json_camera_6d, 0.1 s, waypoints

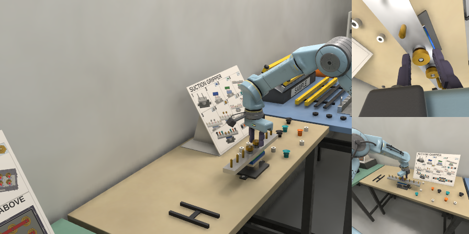R 281 82 1519, 5 94 34, 57 26 -78, 36. Base. Camera 715, -5 -94 -34
{"arm": {"position": [0.281, 0.082, 1.519], "rotation": [0.821, -0.232, 0.522, 0.569, 0.259, -0.780], "gripper": 0.036}, "base": [0.000, 0.000, 0.000]}

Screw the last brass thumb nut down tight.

{"arm": {"position": [0.277, 0.083, 1.516], "rotation": [0.632, -0.293, 0.717, 0.773, 0.185, -0.606], "gripper": 0.036}, "base": [0.000, 0.000, 0.000]}
